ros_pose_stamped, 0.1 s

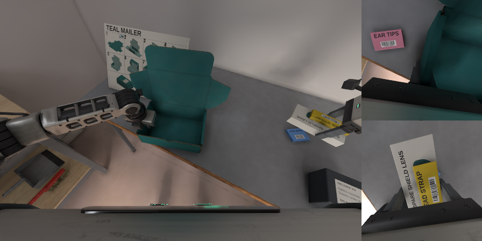R 350 -500 127, 13 16 -98, 77 -64 0, 83. L 421 147 23, 22 -3 -98, -20 -98 -1, 9. Base. Head 0 56. Camera 111 0 520, 56 0 -83, 0 -100 0
right_pose: {position: {x: 0.3497, y: -0.4996, z: 0.1268}, orientation: {x: -0.901, y: -0.421, z: -0.094, w: 0.043}}
right_gripper: {position: 0.0826}
left_pose: {position: {x: 0.4210, y: 0.1470, z: 0.0231}, orientation: {x: 0.989, y: -0.098, z: 0.110, w: 0.007}}
left_gripper: {position: 0.0090}
base: {forward: 0.0000, left: 0.0000, turn_left: 0.000}
head: {pan: -0.002, tilt: 0.978}

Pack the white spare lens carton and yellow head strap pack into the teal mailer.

right_pose: {position: {x: 0.3515, y: -0.4984, z: 0.1268}, orientation: {x: -0.901, y: -0.421, z: -0.094, w: 0.043}}
right_gripper: {position: 0.0782}
left_pose: {position: {x: 0.4210, y: 0.1464, z: 0.0232}, orientation: {x: 0.989, y: -0.098, z: 0.111, w: 0.006}}
left_gripper: {position: 0.0069}
base: {forward: -0.0001, left: 0.0000, turn_left: -0.003}
